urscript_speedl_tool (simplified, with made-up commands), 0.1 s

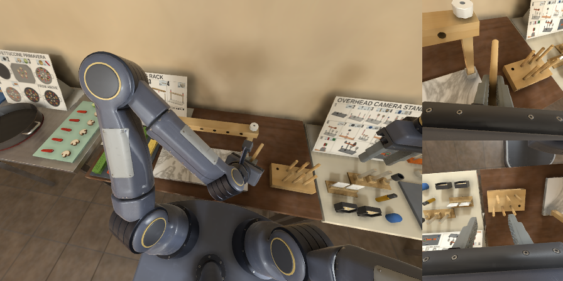R 435 362 186, 0 100 0, -99 0 15, 52. L 148 507 251, 51 63 58, 79 -8 -61, 11. Base. Camera 732, 0 83 56, 100 0 0

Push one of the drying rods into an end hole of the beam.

right: speedl(in_tool([0.000, 0.000, 0.000, 0.00, 0.00, 0.00]), a=5)
right: rq_move(135)
left: speedl(in_tool([0.005, -0.063, -0.065, 0.03, 0.08, -1.27]), a=5)
left: rq_move(255)
set_base([0.000, 0.000, 0.00])
